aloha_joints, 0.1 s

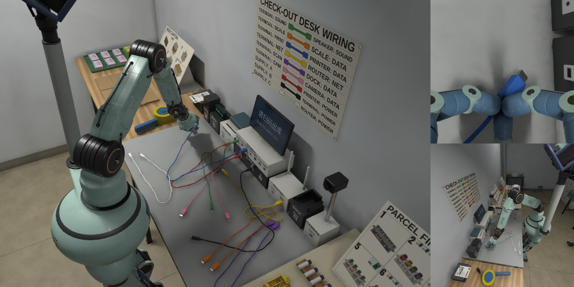R joints -39 50 104 56 -10 15, 488 370 44, 45 22 -87, 77 -58 25, 3, tips 0 -10 132, 8 4 130, -8 5 132. Torso joints 322. Base. Camera -78 -919 1112, 36 68 -63, 88 -47 0
[-0.684, 0.873, 1.807, 0.971, -0.182, 0.255, 0.02, 0.000, -0.010, 0.132, 0.008, 0.004, 0.130, -0.008, 0.005, 0.132, 0.322, 0.000, 0.000, 0.000]

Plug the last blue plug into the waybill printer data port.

[-0.690, 0.820, 1.845, 1.074, -0.209, 0.211, 0.00, 0.000, -0.008, 0.130, 0.007, 0.004, 0.130, -0.005, 0.003, 0.130, 0.322, 0.000, 0.000, 0.000]
